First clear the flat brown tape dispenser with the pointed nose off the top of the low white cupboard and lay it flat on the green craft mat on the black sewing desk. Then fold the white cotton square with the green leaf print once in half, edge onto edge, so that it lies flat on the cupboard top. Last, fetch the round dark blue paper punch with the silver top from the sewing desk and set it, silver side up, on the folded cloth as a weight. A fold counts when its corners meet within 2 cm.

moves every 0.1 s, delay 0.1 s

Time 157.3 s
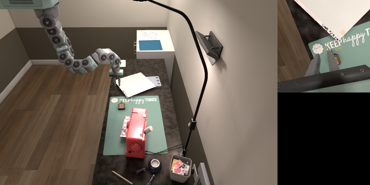C541 R455755561500600500600500492023e409686532

B500501500
B501504500
B502507500
B503510500
B503514500
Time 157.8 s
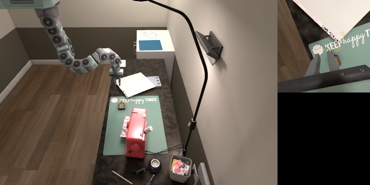C541 R456755563500600500600500492023e410686533

B504518500
B505521500
B506525500
B507528500
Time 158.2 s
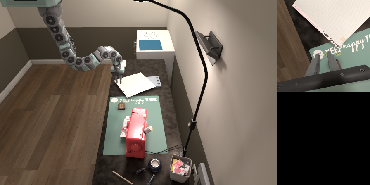C541 R458755571501600500600499492023e411686541

B508531500
B509534500
B509538500
B510541500
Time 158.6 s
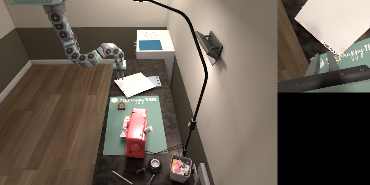C541 R461755585501600500600499492023e415686554

B511543500
B512546500
B512549500
B512552500
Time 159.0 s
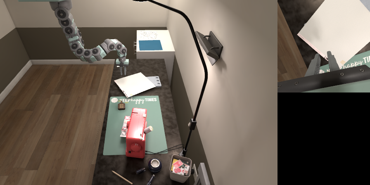C541 R466755605501600500600499492023e419686573

B513554500
B514557500
B515559500
B515561501
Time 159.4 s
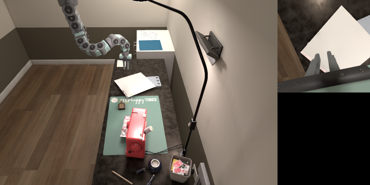C541 R472755629501600500600499492023e425686597

B516563501
B516565500
B516566500
B517568500
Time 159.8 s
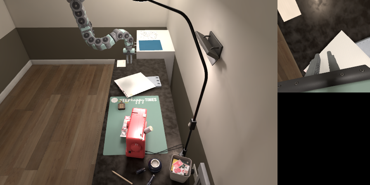C541 R478755658501600500600499492023e431686625

B517569500
B518570500
B518571500
B518572500
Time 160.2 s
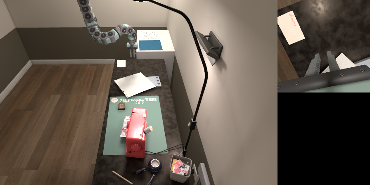C541 R485755688500600500600500492023e438686655

B518573500
B518573500
B518573500
B518574500
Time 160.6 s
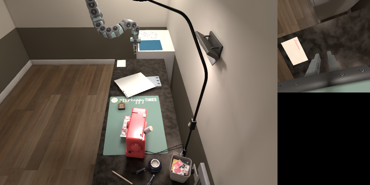C541 R493755720501600500600499492023e446686687

B518574500
B518573500
B518572500
B518572500
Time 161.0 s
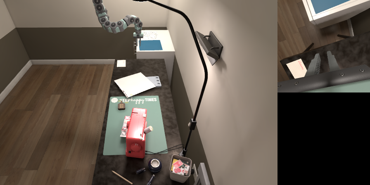C541 R501755753500600500600500492023e454686720

B518572500
B517571501
B517569501
B517568500
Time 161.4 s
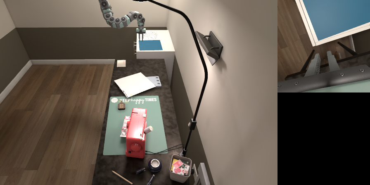C541 R508755785500600500600500492023e461686751

B517567500
B516565500
B515563500
B515561500
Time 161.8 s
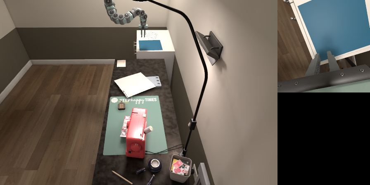C541 R515755814501600500600499492023e468686781

B515559500
B514557500
B514555500
B513552500
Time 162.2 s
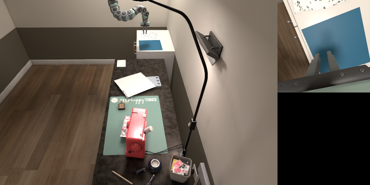C541 R521755839500600500600500492023e474686807

B512550500
B511547500
B511544500
B511541500
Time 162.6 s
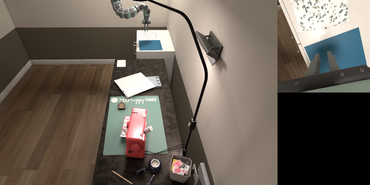C541 R526755861500600500600500492023e479686829

B510538500
B509535500
B507532500
B507528500
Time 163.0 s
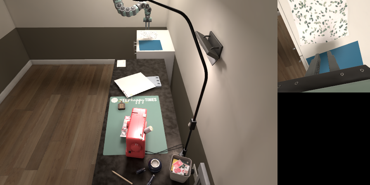C541 R530755877500600500600500492023e483686846

B506525500
B505522500
B504518500
B504515500
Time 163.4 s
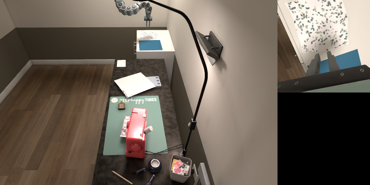C541 R532755888500600500600500492023e486686858

B502511500
B501508500
hold
hold
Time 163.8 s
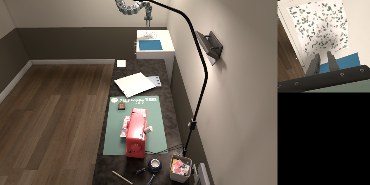C541 R533755892500600500600500492023e487686863

hold
hold
hold
R508507497500507500500
R518515494500514500500
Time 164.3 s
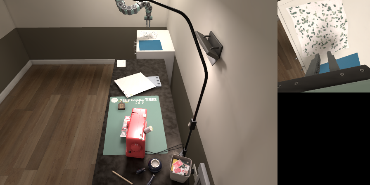C541 R533755892500600500600500492023e487686863

R527522491500520500500
R532526489500525500500
R535529488499528499500
R537529487499528499500
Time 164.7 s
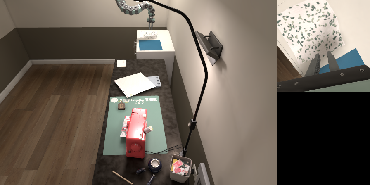C541 R543764889499600501594501466023e493690868

R535528488499527499500
R534526489499526498500
R525521490498521499500
R519515493498515498500
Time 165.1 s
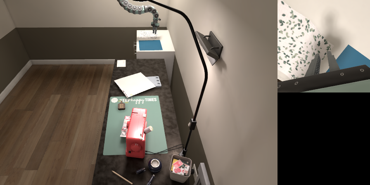C541 R557776884499600502574502432023e504693879

R510507497498508498500
R503503497
hold
hold
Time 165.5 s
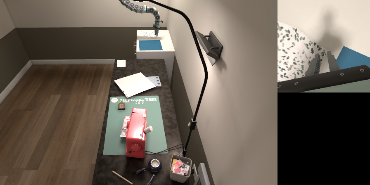C541 R562780883500600500563500423023e509692884

hold
hold
hold
R499500499
hold
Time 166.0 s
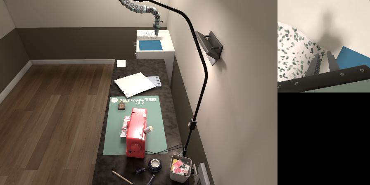C541 R562780882500600500564500423023e509692884

hold
hold
R500509500
R501518501501500500500
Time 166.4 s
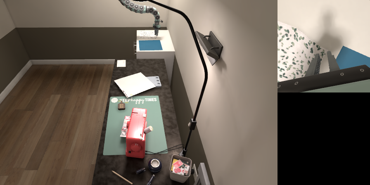C541 R562781882500600500564500423023e509692884

R500521502
R501519501500500500500
R501516500
R500513499
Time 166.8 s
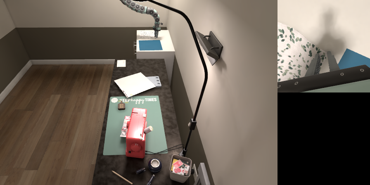C541 R562789883499600501564501423023e511694888

R500508499
hold
hold
hold
R499502500500500500490
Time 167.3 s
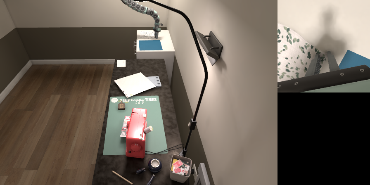C541 R563791882500600500564500423023e513695890

R499503500500500500490
R499503500500500500490
hold
R498503501500500500491
R498503500500500500493
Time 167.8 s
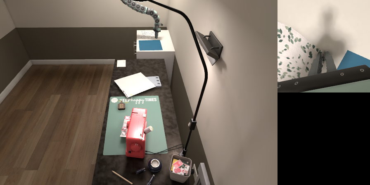C541 R563791882500600500564500423014e513695890

R498503500500500500493
R498503500500500501493
hold
R498503500500501500495
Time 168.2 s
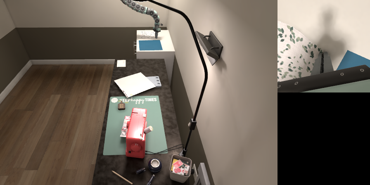C541 R563791882500600500564500423004e513695890

hold
R497501501
R494494505
R489485510501499500500
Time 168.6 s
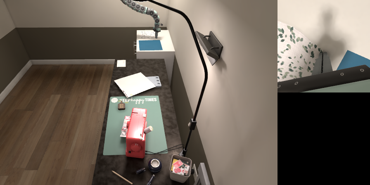C541 R563791882500600500563500423001e512695889

R486476515501499499500
R483471518501499499500
R482472520501499499500e480492479
R483476517501500499500e484490483
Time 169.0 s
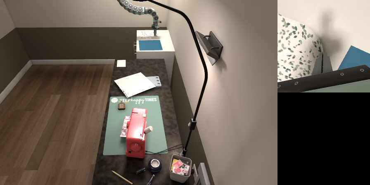C541 R557782888502600500564499423001e502696881

R489485511
hold
hold
R500500501501499501500
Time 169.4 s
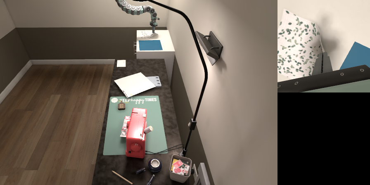C541 R553776892503600500564498423001e498694877

hold
hold
hold
R495490506500501499500
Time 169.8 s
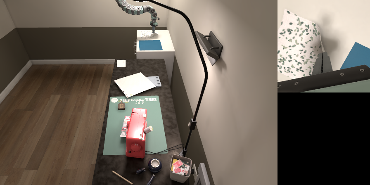C541 R553776893503600501565499424001e498694877

R489480512501501498500
R484472516501502497500
R481469517502503497500
R477468517502503497500
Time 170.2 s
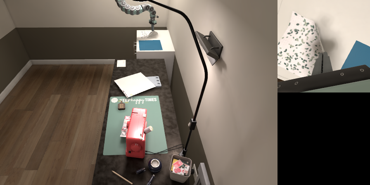C541 R549768897506600502563498423001e495691873

R475469514502501497500
R470476509502495496500
R464486501502488495500
R462500494500482495500e458503477
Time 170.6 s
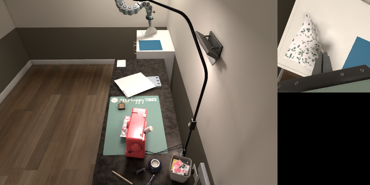C541 R539755903513599503563495423001e486687867

R465511489499478495500e456508480
R471518487499476495500e456513484
R474521486498476495500e455516489
R477522487497477494500e457517493
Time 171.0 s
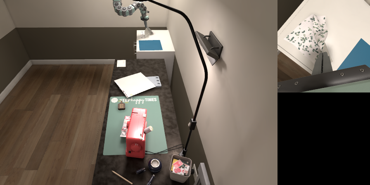C541 R525758899520598507582487444001e468690859

R480523489497478494500e459516496
R484520490497481495500e467513498
R489515493498486496500e475511500
R495508496499492498500e486506500
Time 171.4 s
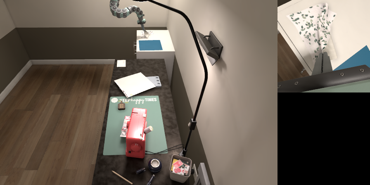C541 R516767894525597509594479473001e452696857

hold
hold
hold
hold
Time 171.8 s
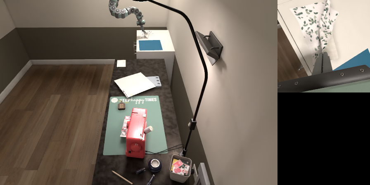C541 R515769893526596510595477480001e449698857

hold
hold
hold
R496507497498494498500e490503500
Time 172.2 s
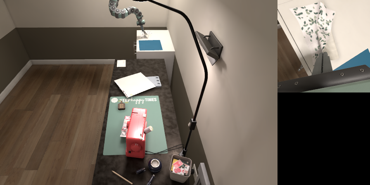C541 R515769893526596510595477479001e449698857

R492516493497488496500e481508500
R489524491496482495500e474511500
R489526490495479493500e472513501
R489527491494478493500e471513502
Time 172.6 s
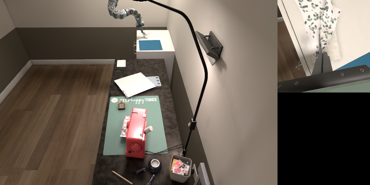C541 R512775891528595511596472495001e443701857

R487528491494480493500e473512501
R491523492495483493500e480508498
R492517493496487495519e485505498
R496509495497493497500e492503499
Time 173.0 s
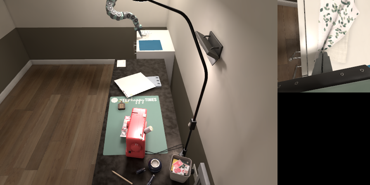C541 R508786888534593513590464524001e433706857

R500502499e497501500
R501500500500499500500e500501500
Re500500500
hold
